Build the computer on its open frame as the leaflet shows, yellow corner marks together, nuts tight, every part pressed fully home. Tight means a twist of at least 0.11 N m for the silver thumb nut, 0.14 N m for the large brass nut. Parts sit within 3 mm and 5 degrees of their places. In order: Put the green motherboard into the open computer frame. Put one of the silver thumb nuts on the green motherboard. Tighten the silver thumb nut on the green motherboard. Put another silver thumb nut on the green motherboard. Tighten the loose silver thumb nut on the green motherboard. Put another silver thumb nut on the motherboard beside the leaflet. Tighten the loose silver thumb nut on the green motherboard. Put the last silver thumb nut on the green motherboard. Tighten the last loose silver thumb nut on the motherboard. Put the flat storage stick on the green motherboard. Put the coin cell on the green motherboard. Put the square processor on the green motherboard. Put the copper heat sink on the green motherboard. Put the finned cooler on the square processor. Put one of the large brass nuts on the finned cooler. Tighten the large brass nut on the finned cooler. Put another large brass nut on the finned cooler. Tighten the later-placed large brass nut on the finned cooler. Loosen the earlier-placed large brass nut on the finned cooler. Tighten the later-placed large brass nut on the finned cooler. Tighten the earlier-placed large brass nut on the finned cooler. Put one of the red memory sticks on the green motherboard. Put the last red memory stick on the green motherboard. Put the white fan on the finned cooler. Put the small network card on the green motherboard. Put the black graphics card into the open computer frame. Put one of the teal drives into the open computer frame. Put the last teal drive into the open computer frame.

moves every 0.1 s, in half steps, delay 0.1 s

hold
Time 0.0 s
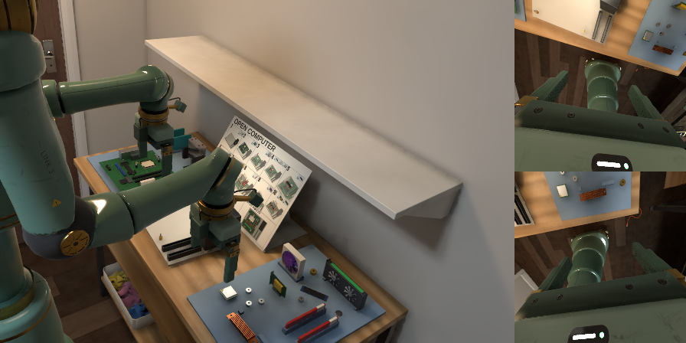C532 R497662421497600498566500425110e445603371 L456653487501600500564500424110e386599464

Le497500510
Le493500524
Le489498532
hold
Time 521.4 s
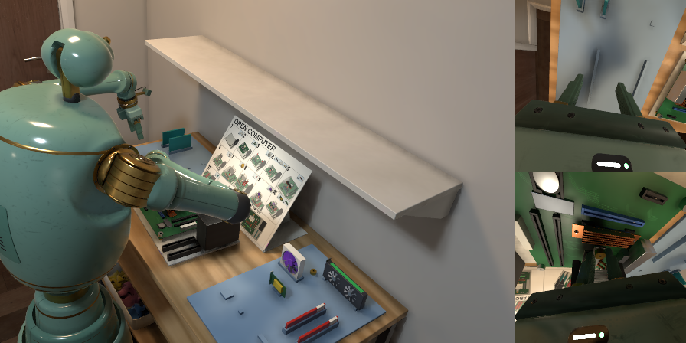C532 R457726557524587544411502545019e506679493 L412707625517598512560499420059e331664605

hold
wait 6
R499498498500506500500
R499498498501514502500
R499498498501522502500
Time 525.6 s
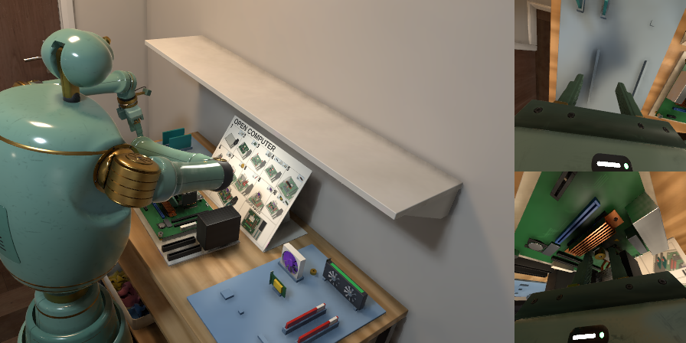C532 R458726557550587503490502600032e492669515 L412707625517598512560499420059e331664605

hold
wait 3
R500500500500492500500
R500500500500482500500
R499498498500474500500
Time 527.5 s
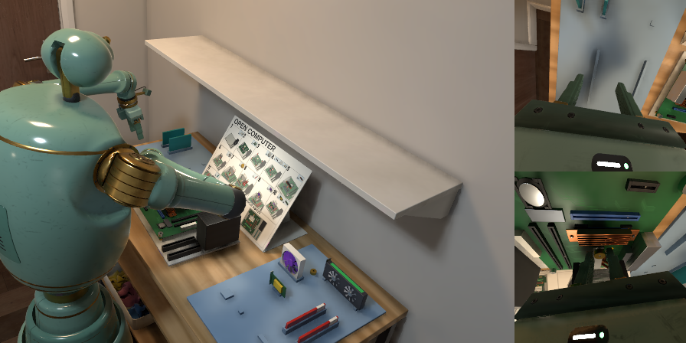C532 R457726557531587539419502559024e503679497 L412707625517598512560499420059e331664605

R500500500500478500500
hold
hold
hold
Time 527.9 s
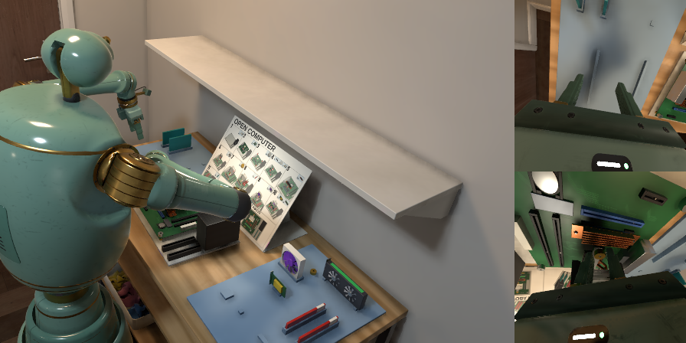C532 R457726557524587544411502545024e506678494 L412707625517598512560499420059e331664605

R499498498500500500476
hold
hold
hold
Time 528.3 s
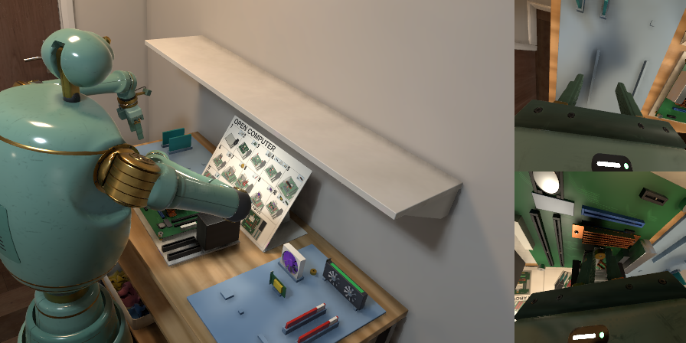C532 R457726557524587544411502545019e506678494 L413707625517598512560499420059e331664605

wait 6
R498498501501506502500
R497498499501512502500
R497498499500522500500
R498498501500528500500
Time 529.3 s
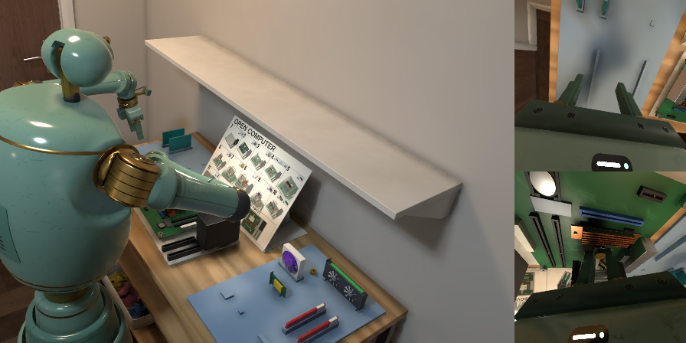C532 R457726557527587542413502550019e505678494 L413707625517598512560499420059e331664605

R498498501501530502500
R498500501503528501500e481510516
R498500501502524499500
R497500499500518500500
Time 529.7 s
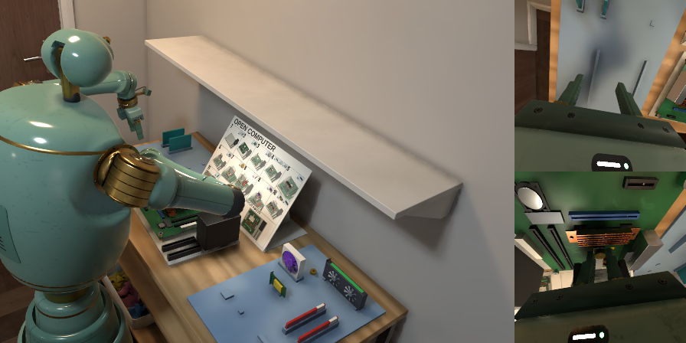C532 R457726557535586536426502567019e501679499 L413707625517598512560499420059e331664605

hold
hold
hold
R498500501501508502500
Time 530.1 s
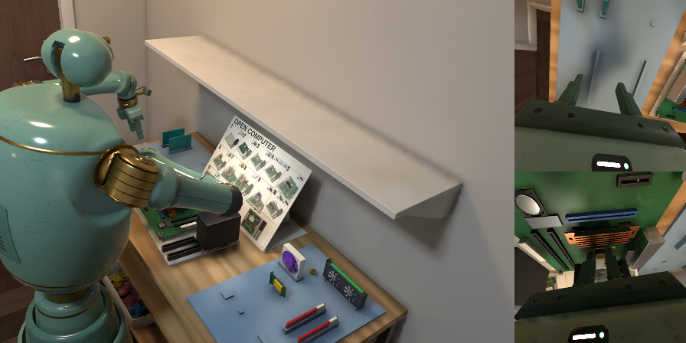C532 R457726557537586534430502571019e500679500 L413707625517598512560499420059e331664605

R497500499501514502500
R497500499500520500500
R497500499500526500500
R498500501500530500500
